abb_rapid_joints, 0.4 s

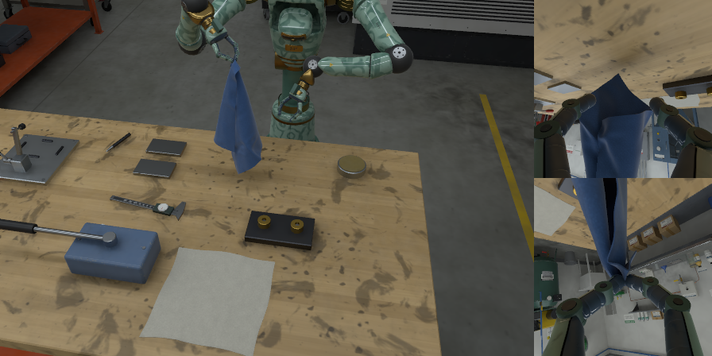R joints 59 31 -19 98 75 -94 -94, 467 -113 1277, 40 64 -66, -76 63 15, 0, tips 0 -4 95, 0 6 95. L joints 57 42 -96 129 13 -63 -24, 324 11 1022, 55 -40 -73, 59 81 0, 40, tips 0 25 97, 0 -25 97. Torso joints 548. Camera 1512 157 1829, -73 -13 -67, -17 99 0
T_ROB_R: MoveAbsJ [58.9,30.6,-18.9,98.4,74.8,-94.2,-94.1], vmax, fine, tool0;
T_ROB_R: g_MoveTo 0.0;
T_ROB_R: Set_thumb [0.0,-4.0,94.9];
T_ROB_R: Set_index [0.0,6.4,95.2];
T_ROB_L: MoveAbsJ [57.1,41.7,-95.8,129.0,13.4,-62.7,-24.1], vmax, fine, tool0;
T_ROB_L: g_MoveTo 40.1;
T_ROB_L: Set_thumb [0.0,25.5,96.6];
T_ROB_L: Set_index [0.0,-25.5,97.2];
Set_torso [547.5];

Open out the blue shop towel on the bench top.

T_ROB_R: MoveAbsJ [62.2,30.2,-19.1,89.3,84.7,-98.8,-116.7], vmax, fine, tool0;
T_ROB_R: Set_thumb [0.0,6.8,88.8];
T_ROB_R: Set_index [0.0,-10.3,85.7];
T_ROB_L: g_MoveTo 40.6;
T_ROB_L: Set_thumb [0.0,25.3,96.7];
T_ROB_L: Set_index [0.0,-25.7,97.2];
